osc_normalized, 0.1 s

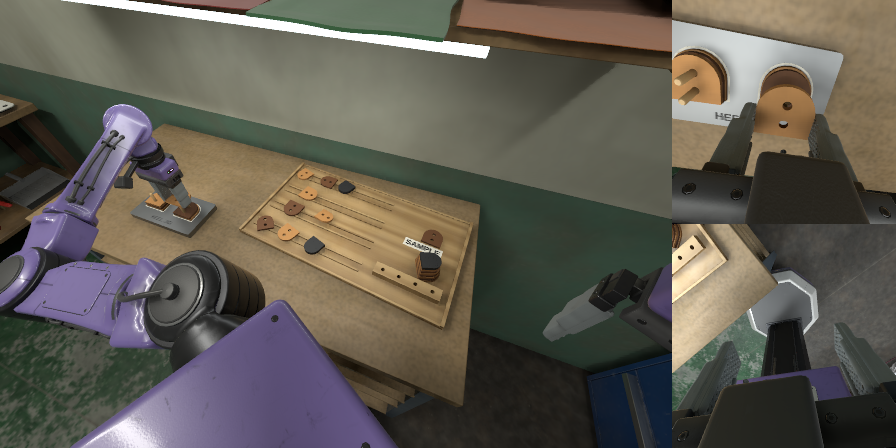R 326 -66 328, 0 0 -100, 0 -100 0, 94. L 100 722 79, 0 -1 -100, 47 -88 1, 53. Base. Head 50 51. Camera 99 59 597, 41 48 -78, 77 -64 0

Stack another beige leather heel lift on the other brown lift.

[0.000, 0.000, 0.000, 0.000, 0.000, 0.000, -1.00, 0.005, -0.005, -0.006, 0.000, 0.000, 0.000, 0.08, 0.000, 0.000, 0.000, 0.000, 0.000]
